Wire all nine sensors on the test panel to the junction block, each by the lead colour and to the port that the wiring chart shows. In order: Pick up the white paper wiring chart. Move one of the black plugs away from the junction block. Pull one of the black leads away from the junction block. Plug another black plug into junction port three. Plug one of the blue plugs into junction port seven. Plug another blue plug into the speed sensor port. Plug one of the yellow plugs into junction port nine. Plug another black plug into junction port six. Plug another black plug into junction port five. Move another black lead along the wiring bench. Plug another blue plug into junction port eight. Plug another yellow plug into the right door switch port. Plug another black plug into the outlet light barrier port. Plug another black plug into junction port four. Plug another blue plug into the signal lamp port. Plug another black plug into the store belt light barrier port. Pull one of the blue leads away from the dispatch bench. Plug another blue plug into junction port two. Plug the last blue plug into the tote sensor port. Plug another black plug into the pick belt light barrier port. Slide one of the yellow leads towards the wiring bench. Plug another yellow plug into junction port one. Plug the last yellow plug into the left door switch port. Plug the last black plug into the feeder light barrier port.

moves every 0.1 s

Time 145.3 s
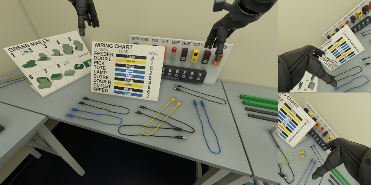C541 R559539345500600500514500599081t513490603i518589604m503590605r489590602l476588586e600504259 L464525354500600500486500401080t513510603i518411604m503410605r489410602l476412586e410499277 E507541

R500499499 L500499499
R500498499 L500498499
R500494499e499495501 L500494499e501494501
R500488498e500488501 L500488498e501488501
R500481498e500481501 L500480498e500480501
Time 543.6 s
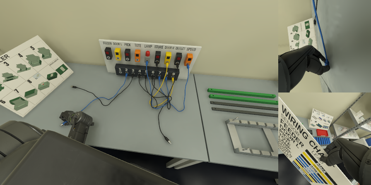C554 R690533223484598489578519559000t512533604i517544605m504543604r489539602l477541591e611508198 L395669319431567471542504409002t513470604i513449604m505463557r492466551l483468547e435624237 E520554

hold
Lm500500498r500500498l500500498
L499499500m500500498r500500498l500499498
L499490500
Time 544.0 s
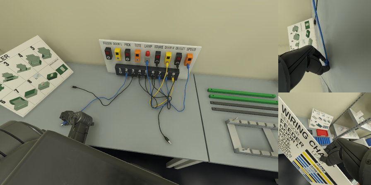C554 R690533223484598489578519559000t512533604i517544605m504543604r489539602l477541591e611508198 L395668320431567471542504409002t513470604i513449604m505463554r492466549l482467544e435624237 E520554

L499480500
L499472499m500499499r500499499l500499499
L498472499
L498480499
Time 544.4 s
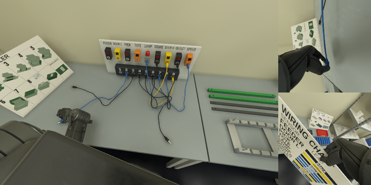C554 R690533223484598489578519559000t512533604i517544605m504543604r489539602l477541591e611508198 L395660319431567471542504409002t513470604i513449604m505462553r492465548l482466543e435623236 E520554

hold
Lr499499499l500499500
hold
hold
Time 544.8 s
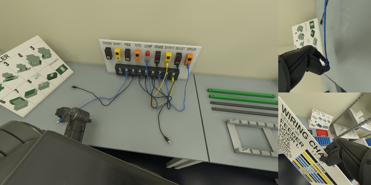C554 R690533223484598489578519559000t512533604i517544605m504543604r489539602l477541591e611508198 L395658319431567471542504409002t513470604i513449604m505462553r491465547l482465543e434623236 E520554

hold
L505496505499506500500
L511491512499513500500
L519485520499522500500
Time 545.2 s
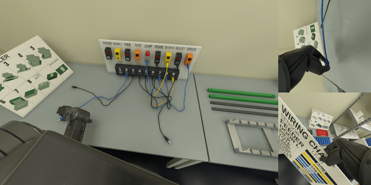C554 R690533223484598489578519559000t512533604i517544605m504543604r489539602l477541591e611508198 L397656322429566477534503406002t513470604i513449604m505462553r491464547l482465543e433623236 E520554

L525481526499528500500
L528478529499531499500
L530476531499533499500
L530476531499534499500e461486506
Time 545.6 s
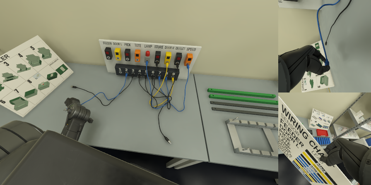C554 R690533223484598489578519559000t512533604i517544605m504543604r489539602l477541591e611508198 L407649333425566502498501400002t513470604i513449604m505462553r491464547l482465543e426620235 E520554

L530476531500535500500e457483511
L530476531500535500500
L530476531499534500500
L534476531499534499500
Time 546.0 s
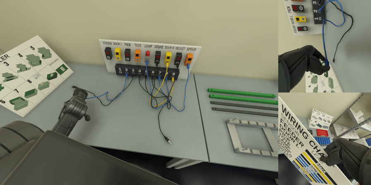C554 R690533223484598489578519559000t512533604i517544605m504543604r489539602l477541591e611508198 L419640344431566530460500409002t513470604i513449604m505462553r491464547l482465543e412615240 E520554

L539476530499534499500
L546476528500534499500
L553477527500533499500
L557478524500531499500
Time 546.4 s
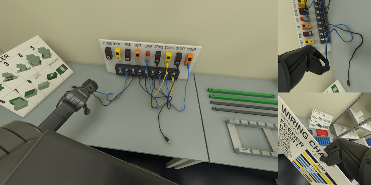C554 R690533223484598489578519559000t512533604i517544605m504543604r489539602l477541591e611508198 L436633354448566554428500431002t513470604i513449604m505462553r491464547l482465543e400607253 E520554

L560479523500529499500
L561480522500528499500
L561481522500528499500
L561483522500529499500
